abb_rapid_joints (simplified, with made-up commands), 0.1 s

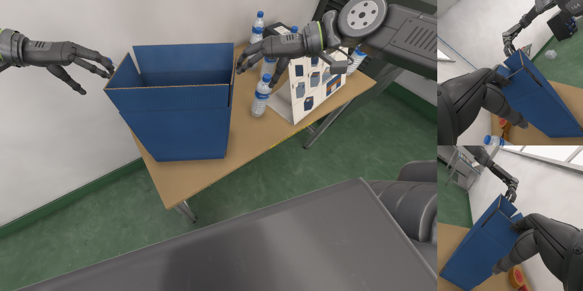R joints 113 84 -108 121 134 -43 -48, 434 -214 345, 16 37 -91, 37 84 41, 80, tips 12 -7 104, 18 85 106, 3 86 105, -10 86 102, -23 85 87. L joints 87 52 -80 81 143 -72 -71, 528 162 346, -3 -40 -92, 6 91 -40, 78, tips 12 7 104, 18 -82 106, 3 -85 106, -10 -86 103, -23 -85 87. Torso joints 720. Base. Head -17 60. Camera 117 -20 633, 48 -15 -87, -29 -96 0
T_ROB_R: MoveAbsJ [112.5,84.3,-108.2,120.7,134.4,-42.8,-47.6], v10, fine, tool0;
T_ROB_R: g_MoveTo 80.3;
T_ROB_R: Set_thumb [12.3,-7.4,104.1];
T_ROB_R: Set_index [17.6,85.2,105.6];
T_ROB_R: Set_middle [2.9,85.8,105.5];
T_ROB_R: Set_ring [-10.4,86.1,101.8];
T_ROB_R: Set_little [-23.3,85.2,87.3];
T_ROB_L: MoveAbsJ [87.4,52.1,-80.4,81.4,143.1,-72.2,-70.8], v10, fine, tool0;
T_ROB_L: g_MoveTo 78.1;
T_ROB_L: Set_thumb [12.3,7.2,104.2];
T_ROB_L: Set_index [17.7,-81.7,106.5];
T_ROB_L: Set_middle [3.1,-85.3,105.7];
T_ROB_L: Set_ring [-10.3,-86.3,102.5];
T_ROB_L: Set_little [-23.3,-85.3,87.2];
Set_torso [719.8];
Set_base [0.0,0.0,0.0];
Set_head [-17.0,59.9];

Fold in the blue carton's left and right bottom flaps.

T_ROB_R: MoveAbsJ [109.4,81.1,-110.0,122.1,133.4,-35.4,-48.5], v150, fine, tool0;
T_ROB_R: g_MoveTo 80.6;
T_ROB_R: Set_thumb [13.0,-8.0,104.0];
T_ROB_R: Set_index [17.5,85.0,105.8];
T_ROB_R: Set_middle [2.8,85.5,105.3];
T_ROB_R: Set_ring [-10.5,86.0,101.6];
T_ROB_R: Set_little [-23.4,85.6,87.4];
T_ROB_L: MoveAbsJ [85.2,51.5,-81.6,85.1,143.2,-66.7,-71.0], v150, fine, tool0;
T_ROB_L: g_MoveTo 78.6;
T_ROB_L: Set_thumb [12.3,7.3,104.4];
T_ROB_L: Set_index [17.8,-85.1,105.7];
T_ROB_L: Set_middle [3.2,-85.5,105.7];
T_ROB_L: Set_ring [-10.3,-86.5,102.5];
T_ROB_L: Set_little [-23.0,-85.2,87.7];
Set_base [0.1,0.0,0.0];
Set_head [-16.9,59.9];
